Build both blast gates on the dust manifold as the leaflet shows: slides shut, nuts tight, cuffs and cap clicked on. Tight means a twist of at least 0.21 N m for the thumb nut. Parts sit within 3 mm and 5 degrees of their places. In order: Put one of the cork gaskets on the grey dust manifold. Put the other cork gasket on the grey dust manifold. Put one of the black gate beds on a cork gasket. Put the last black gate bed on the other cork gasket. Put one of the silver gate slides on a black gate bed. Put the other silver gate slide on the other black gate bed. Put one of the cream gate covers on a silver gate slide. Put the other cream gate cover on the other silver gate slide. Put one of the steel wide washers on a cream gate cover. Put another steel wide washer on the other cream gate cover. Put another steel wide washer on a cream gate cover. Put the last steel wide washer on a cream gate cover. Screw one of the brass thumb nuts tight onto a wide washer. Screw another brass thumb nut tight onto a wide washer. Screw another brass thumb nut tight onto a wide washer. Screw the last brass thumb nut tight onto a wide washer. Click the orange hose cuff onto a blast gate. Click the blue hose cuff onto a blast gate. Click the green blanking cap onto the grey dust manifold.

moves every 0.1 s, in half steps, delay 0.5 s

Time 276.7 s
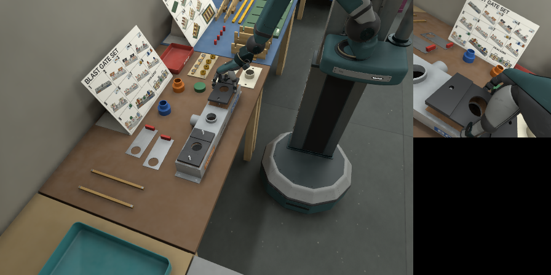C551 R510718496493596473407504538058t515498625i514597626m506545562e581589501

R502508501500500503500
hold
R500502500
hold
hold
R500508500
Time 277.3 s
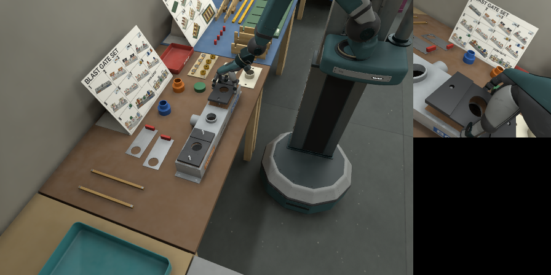C551 R510719496490596474407500537058t515497625i514597626m506545562e580590501

R500516500
R500520500
R502516501t500519501i502479501
R502510501
hold
hold
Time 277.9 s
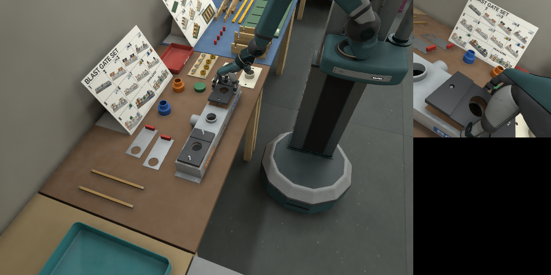C551 R510721496490596474407500537058t515498625i514597626m506545562e578591501

hold
Rt500510501i500491501
Rt501500500i499500500
Rt500498500i500502500
Rt500496500i500504500
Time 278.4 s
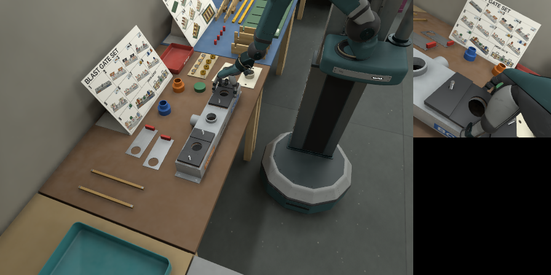C551 R510724496490596474407500537059t515497624i516596626m506545562e576593501

Rt500493499i501508499m500499503
Rm500499506
Ri500503499
Rm500500506
Rm500500506
Rm500500505
hold
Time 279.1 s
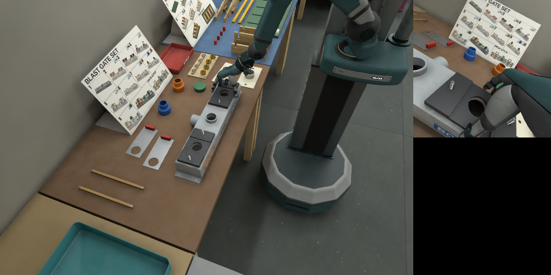C551 R510724496490596474407500537070t515489623i516604624m506544565e576593501

R500498500
R498488499500498500500m500500501
R495472496
R480462483499498502500
R454460464496498502500
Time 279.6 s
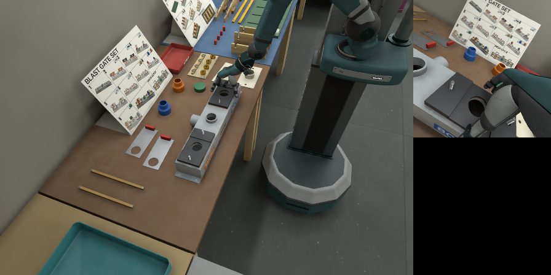C551 R510724496490596474407500537072t515488623i515605624m506544573e576593501

R427468447493496502500
R412482434492496504500
R405494426491496505500t500503501i500497501
R402498424491498505500t500508502i500492502m500500498
R402500424491498505500t500504501i500496501m499500500
